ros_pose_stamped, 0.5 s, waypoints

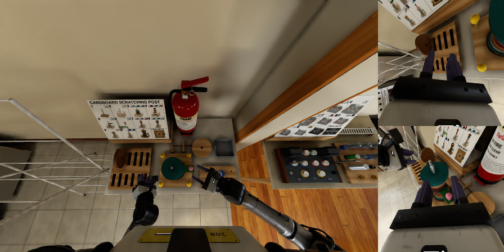R 225 -40 282, 43 85 -29, 89 -45 1, 42. L 195 229 216, 70 35 -62, -26 -69 -68, 28. Base. Head 0 69. Camera 216 0 914, 36 0 -93, 0 -100 0
right_pose: {position: {x: 0.2248, y: -0.0395, z: 0.2825}, orientation: {x: -0.682, y: -0.422, z: -0.509, w: 0.311}}
right_gripper: {position: 0.0421}
left_pose: {position: {x: 0.1954, y: 0.2289, z: 0.2163}, orientation: {x: -0.863, y: 0.258, z: -0.317, w: 0.296}}
left_gripper: {position: 0.0284}
base: {forward: 0.0000, left: 0.0000, turn_left: 0.000}
head: {pan: 0.001, tilt: 1.201}

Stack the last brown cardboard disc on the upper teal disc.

right_pose: {position: {x: 0.2247, y: -0.0396, z: 0.2823}, orientation: {x: -0.682, y: -0.422, z: -0.509, w: 0.311}}
left_pose: {position: {x: 0.2414, y: 0.3439, z: 0.2045}, orientation: {x: -0.971, y: 0.099, z: -0.182, w: 0.119}}
